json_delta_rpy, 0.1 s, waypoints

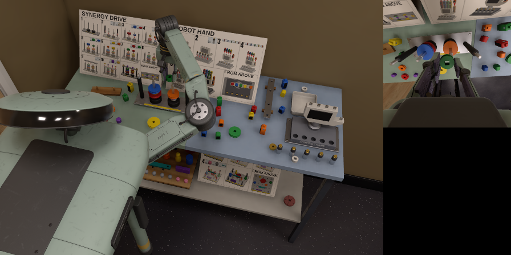R 721 -70 180, 0 1 -100, -10 -100 -1, 30. Base. Camera -271 -419 1175, 60 15 -79, 25 -97 0

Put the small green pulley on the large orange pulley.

{"arm": {"position": {"x": 0.0, "y": -10.8, "z": 0.0}, "rotation": {"roll": -0.5, "pitch": 0.1, "yaw": 0.9}, "grip": 0.00}, "base": {"forward": 0.3, "left": 0.1, "turn_left": 0.0}}
